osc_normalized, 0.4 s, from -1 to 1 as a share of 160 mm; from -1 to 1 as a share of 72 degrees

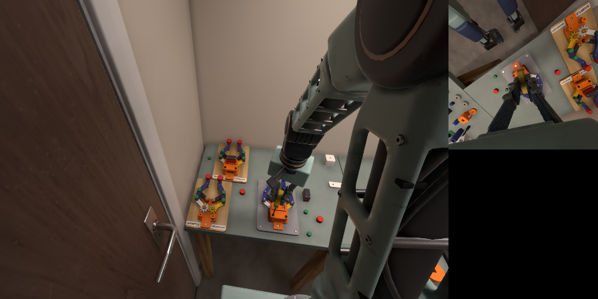R 363 30 962, 1 -1 -100, 31 95 0, 14. Base. Camera -1 146 1536, 68 10 -73, 14 -99 0

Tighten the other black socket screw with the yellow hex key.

[0.007, 0.002, -0.001, 0.000, 0.006, 0.546, 1.00, 0.000, 0.000, 0.000]
